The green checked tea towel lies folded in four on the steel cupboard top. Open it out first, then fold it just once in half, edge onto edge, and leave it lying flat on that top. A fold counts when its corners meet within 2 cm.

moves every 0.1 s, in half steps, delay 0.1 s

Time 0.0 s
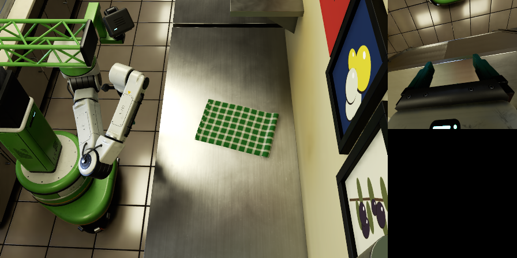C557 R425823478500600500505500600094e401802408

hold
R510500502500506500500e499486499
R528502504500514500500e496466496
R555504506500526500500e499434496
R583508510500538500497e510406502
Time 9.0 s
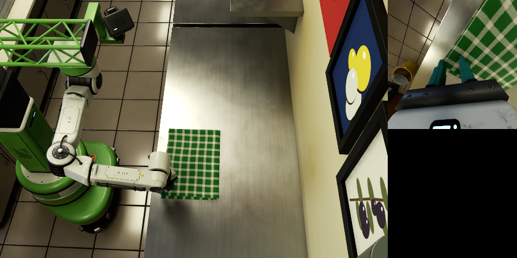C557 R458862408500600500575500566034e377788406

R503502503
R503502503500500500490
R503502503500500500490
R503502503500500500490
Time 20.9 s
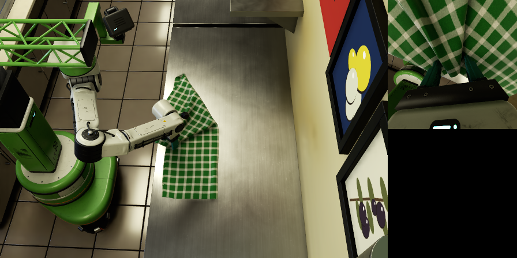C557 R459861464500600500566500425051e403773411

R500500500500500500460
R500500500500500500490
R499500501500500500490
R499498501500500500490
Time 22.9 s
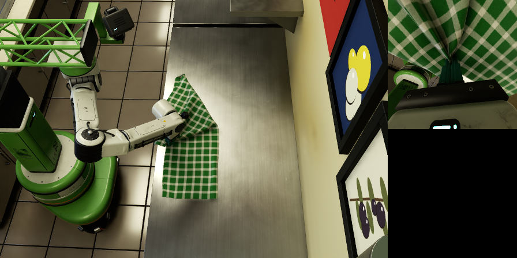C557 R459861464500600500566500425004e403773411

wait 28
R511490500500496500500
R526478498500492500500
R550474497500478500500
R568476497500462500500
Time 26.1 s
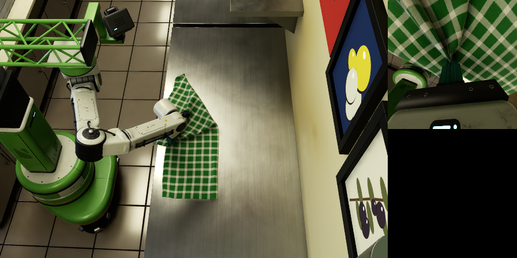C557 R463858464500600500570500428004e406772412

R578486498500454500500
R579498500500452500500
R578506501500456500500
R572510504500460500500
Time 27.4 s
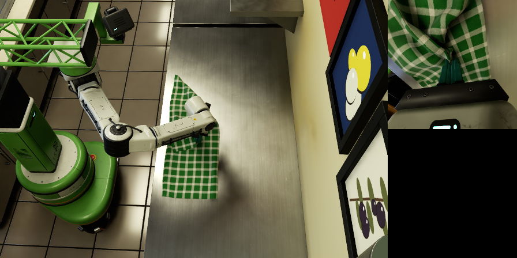C557 R490859464500600500596500473004e425779419

R500510500
hold
R499492501
R499474501
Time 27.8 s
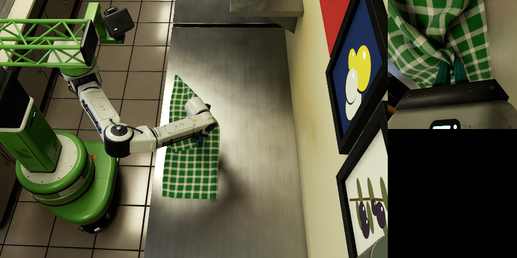C557 R490859465500600500596500473025e425779419

R496456498500506500500
R492444497500516500500
R483450497500538500500
R472470493500562500500
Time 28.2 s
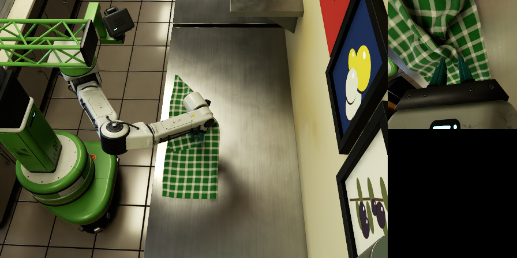C557 R488850464500600500592500460030e422773418

R466486490500578500503
R461496490500586500500
R459498492500590500505
R458500490500592500500
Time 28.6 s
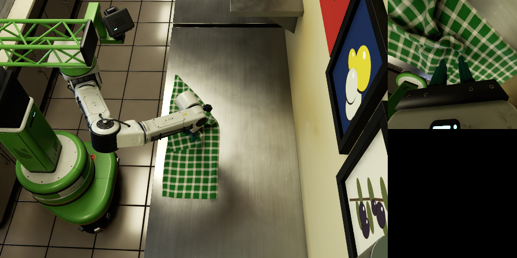C557 R481848462500600500552500415030e415767417

R459500489500592500506
R461500490500592500500e462498486
R461498490501590499500e461500487
R462500492503588500500e462506486
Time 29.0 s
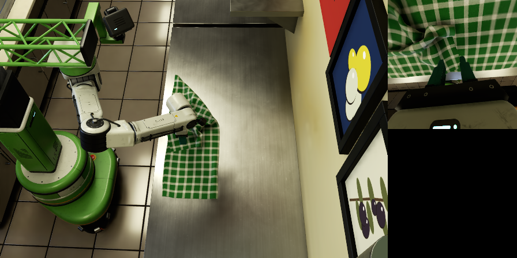C557 R472848460501600500488500401036e407765414

R468500492501574501500e468512486
R476500495500554500500e478512491
R486498497499532501503
hold
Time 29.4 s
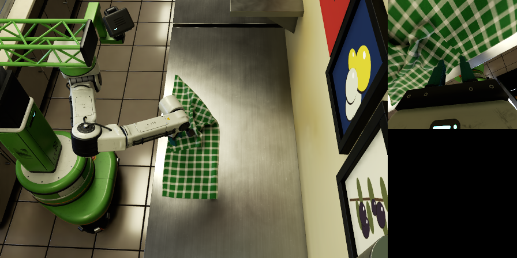C557 R467848458500600500449500414036e402766412

hold
R499500501500500500500
hold
hold
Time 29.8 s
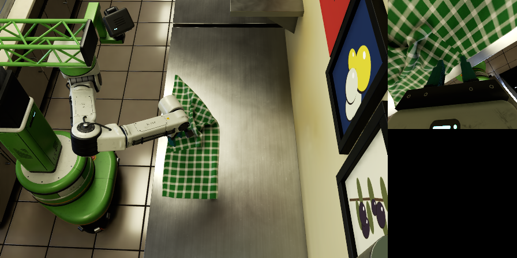C557 R467848458500600500448500415039e402766412

hold
R493522501500504500497
R487546504500508500500
R488558505500506500500
R493558504500504500500
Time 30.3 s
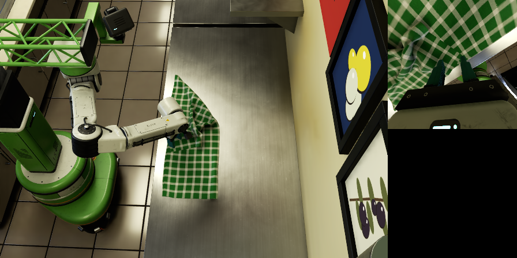C557 R465854459500600500445500417039e403770412

R494546503500504500500
R497528500500502500494
R500512500
R503504503500500500494
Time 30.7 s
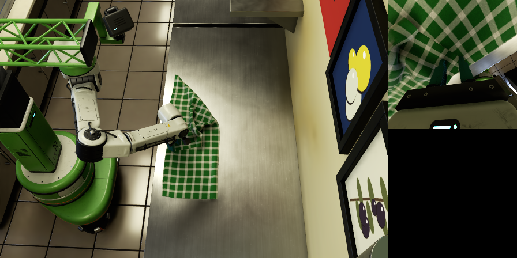C557 R464862459500600500443500418030e405774411

hold
R501502504500500500494
R503502506
R503502506501500499494
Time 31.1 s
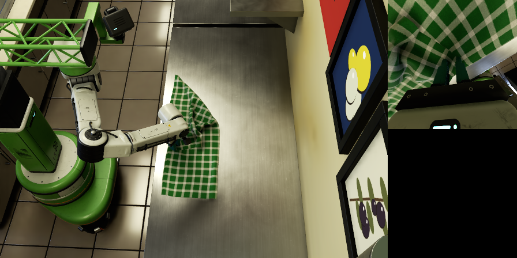C557 R465862460500600500443500418019e406774411

R503502503
R503502503500500500495
R504502504
R501502504500500500495
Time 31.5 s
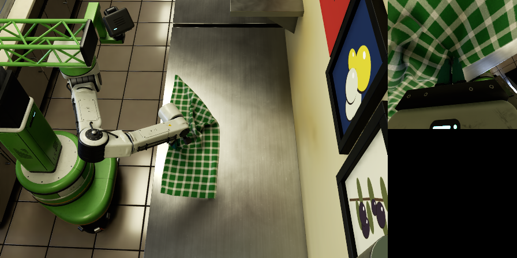C557 R465862461500600500443500418006e407774412

R501502504
R503502503
R503502503
hold
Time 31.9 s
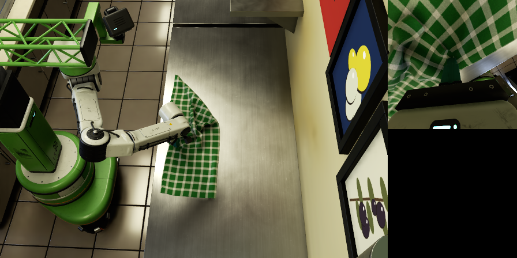C557 R466862461500600500443500418000e407774412

hold
hold
R500490500
R500476500500500500533
R502456496
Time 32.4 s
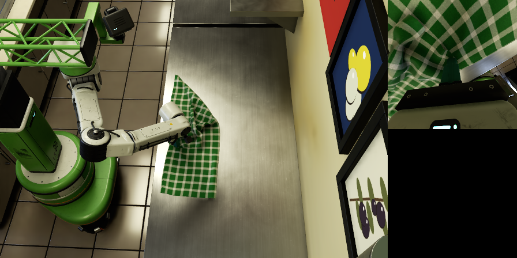C557 R466861462500600500443500418000e407772412

R503444494500500500540
R503448494500500500540
R500464497500500500540
R500482497500500500535
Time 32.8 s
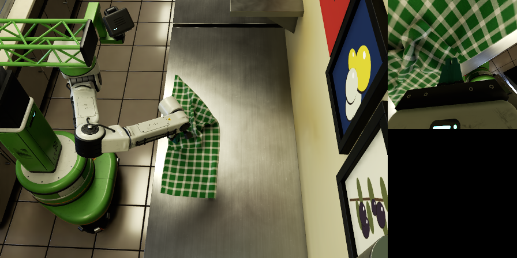C557 R467851461500600500443500418012e404767413

R500494500
hold
hold
hold
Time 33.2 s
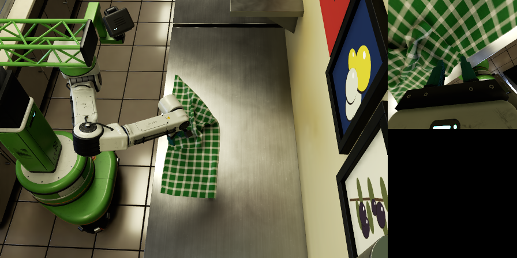C557 R467850460500600500443500418043e404766413

hold
hold
R496520501501504499500
R493540504503506497500
R494552505503508497500
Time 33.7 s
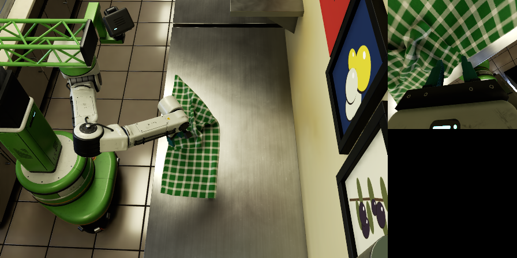C557 R466854461501600501441501419043e404769412

R496550504
R497540503
R499526501500502500493
R501512501
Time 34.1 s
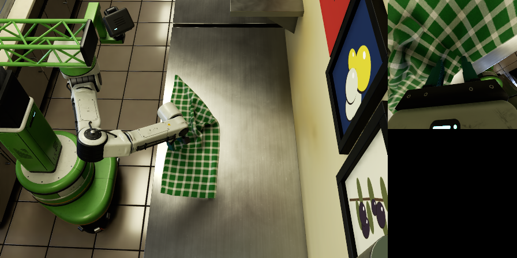C557 R465862461501600502439502421043e405774411

R501504501500500500490
R503504503
R504504504
R503504506501500499490
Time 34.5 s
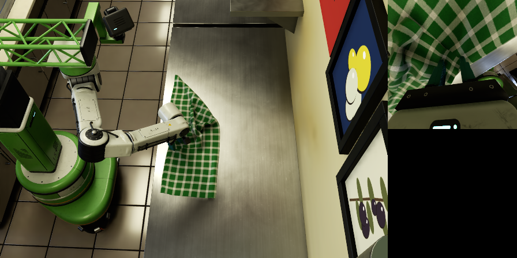C557 R466862462501600501439502421033e406774411

R503504506501500499490
R504504504501500499490
R504504504500500500490
R503504506500500500492
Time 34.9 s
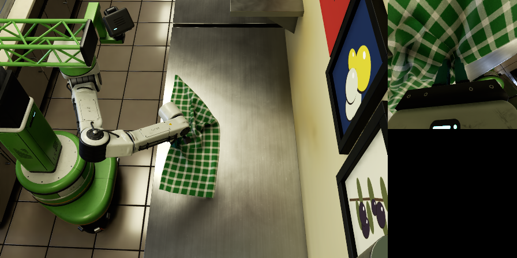C557 R466862463501600501439502421014e407774412

R501504504501500499493
R503504503
R503504503
hold
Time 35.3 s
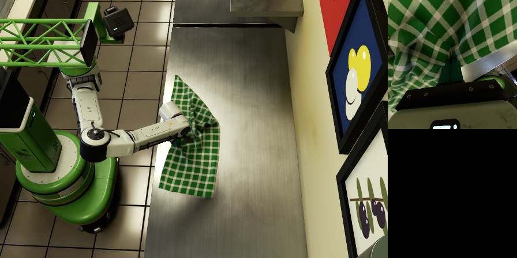C557 R467862463502600502439502421005e408774412

hold
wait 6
R503494503
R504484504
R505468506500500500495
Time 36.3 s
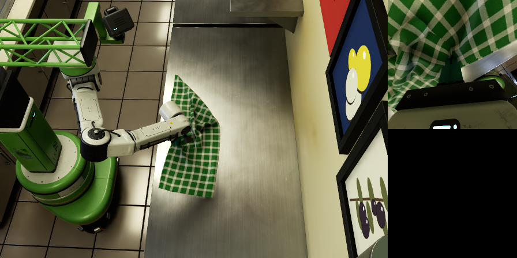C557 R467861464502600502439503421004e408773412

R505456509
R505460509
R505472506
R503486503
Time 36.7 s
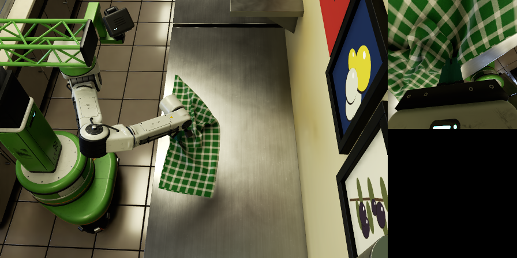C557 R468853465502600502439502421003e408769413

hold
hold
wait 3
R505482509
R512462519
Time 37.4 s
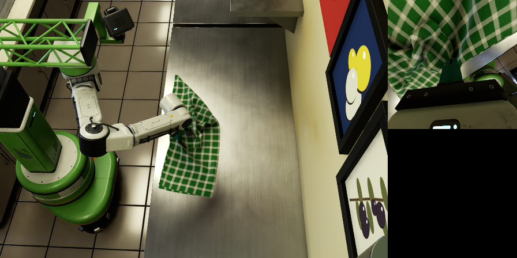C557 R469853466501600502439503421003e408768414

R517436533e522472518
R521416546499502501500e528482515
R519402553e536484521
R516400556499502501500e539488521
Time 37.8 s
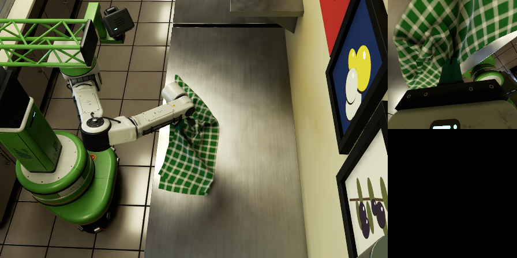C557 R473838473501600501438502421003e414763417

R516398556499502501500e545494521
R518400554e547490527
R518400554500504503500e546474534
R518400557e552480539
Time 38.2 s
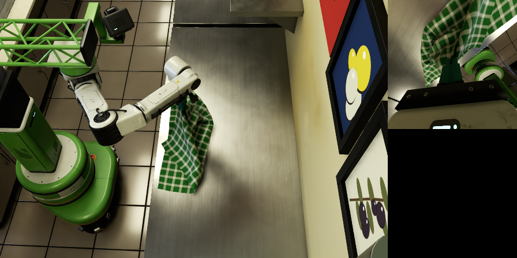C557 R476817485501600501437501422003e423760423

R523408557e554474546
R535422555500502500500e552466553
R557446556499504499500e560470562
R577472559
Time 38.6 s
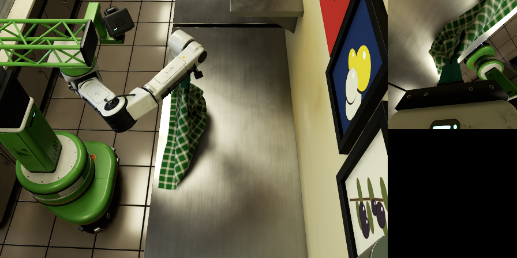C557 R482798497500600500436500424003e434754434

R593492561500502500500
R598498559500504500500
R601502559
R601504559500504497500
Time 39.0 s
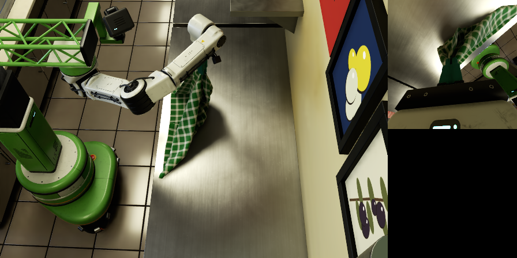C557 R502796510499600500434499425003e450754451

R598514559500504494500
R596526556502504493500
R594540554500502492500
R593548553502502490500
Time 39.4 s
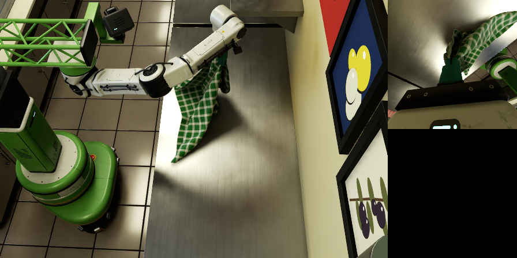C557 R522800522501600501432502427003e462759470

R592552551502504487500
R592554551502504487500
R587560550502502487500
R582566547503502486500
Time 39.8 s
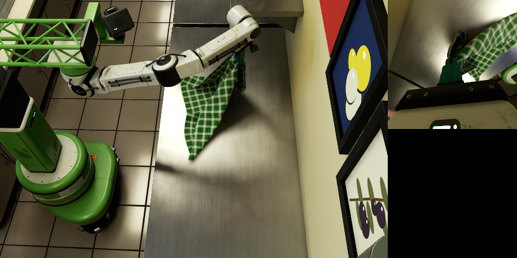C557 R541810534508600502431507428003e469768489

R572580539504504480500
R565590535505504476500
R563596532507504475500
R560596532508504476500
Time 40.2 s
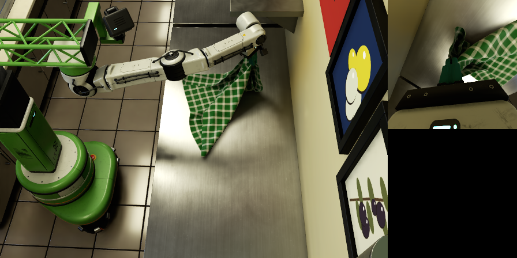C557 R555827542521598505431518430003e472779499

R551594529508502476500
R544586524508502479500
R532572517505504485500
R519560509503504489500
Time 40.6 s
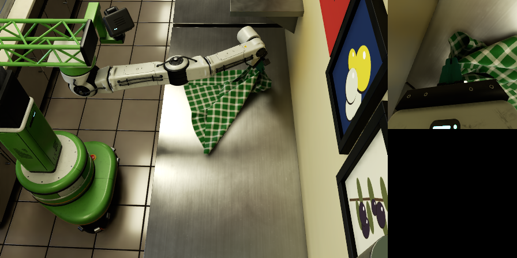C557 R565846548534593510433532433003e473790503

R513554505503502492500
R510548502504502493500
R507538504503502494500
R504524502502502496500
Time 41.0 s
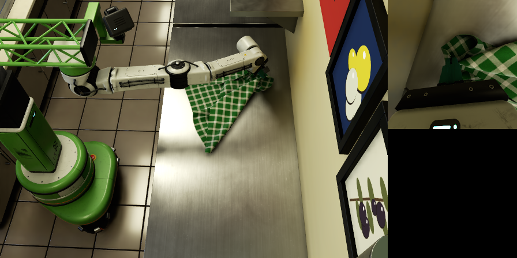C557 R568856550540591511433537435003e473796502

R501512501
hold
hold
R500500500500500500521
hold
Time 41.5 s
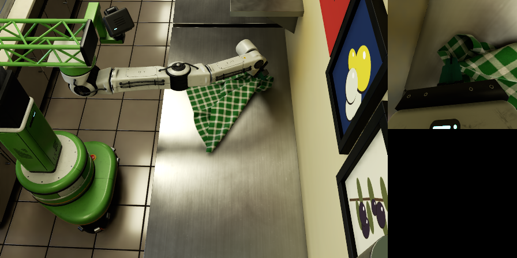C557 R568859550541591511433538436003e473797503

hold
hold
hold
hold
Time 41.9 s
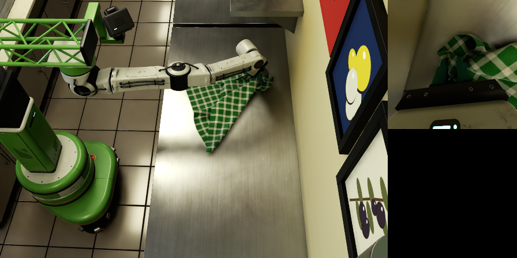C557 R568859550541591511433538436024e473797503

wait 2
R496480498
R490462490
R478450468497494503500
R467450444493488504500
